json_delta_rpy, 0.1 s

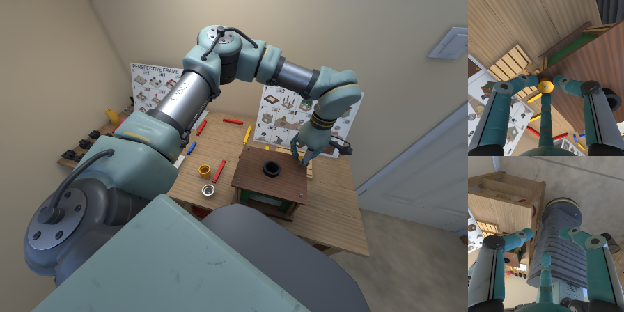R 336 -428 322, 0 29 -96, -100 0 0, 49, tips 0 -33 147, 28 16 147, -28 16 146. L 500 45 179, 0 0 -100, -97 -24 0, 29, tips 0 22 146, 19 -12 146, -19 -11 146. Base. Head 35 50. Camera 88 42 598, 52 37 -77, 57 -82 0

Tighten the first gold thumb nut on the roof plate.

{"left": {"rotation": {"roll": 0.0, "pitch": 0.0, "yaw": 0.3}, "grip": 0.15, "thumb": {"thumb_x": 0.0, "thumb_y": -2.2, "thumb_z": 0.0}, "index": {"index_x": -1.7, "index_y": 1.4, "index_z": 0.0}, "middle": {"middle_x": 1.2, "middle_y": 0.9, "middle_z": 0.1}}}
